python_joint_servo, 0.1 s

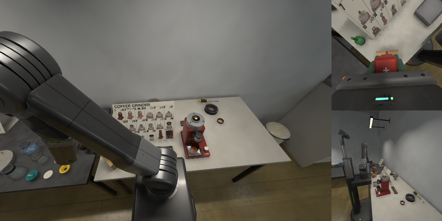R joints -78 40 113 -27 41 143, 251 311 178, 26 -23 -94, -67 -74 0, 42. Torso joints 535. Base. Camera -90 -4 817, 69 -6 -72, -8 -100 0
arm.servo_j([-1.367, 0.692, 1.980, -0.473, 0.711, 2.499])
arm.gripper.move(0.042)
torso.move(0.535)
base.move(0.000, 0.000, 0.000)

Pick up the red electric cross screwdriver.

arm.servo_j([-1.373, 0.634, 1.967, -0.437, 0.776, 2.457])
arm.gripper.move(0.032)
